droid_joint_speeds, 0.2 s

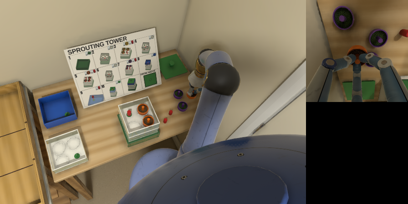R joints 40 29 4 105 -3 45 -91, 423 -271 79, 0 0 -100, 55 83 0, 7, tips 0 -11 146, 12 7 146, -9 5 146. Torso joints 543. Base. Camera -35 242 1047, 42 -27 -86, -41 -91 9

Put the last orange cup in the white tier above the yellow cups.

[-0.26, -0.68, 0.13, 0.61, 0.00, 0.04, 0.21, 1.00, 0.000, 0.009, -0.004, -0.015, -0.006, -0.010, 0.013, -0.002, -0.008, 0.000, 0.000, 0.000, 0.00]
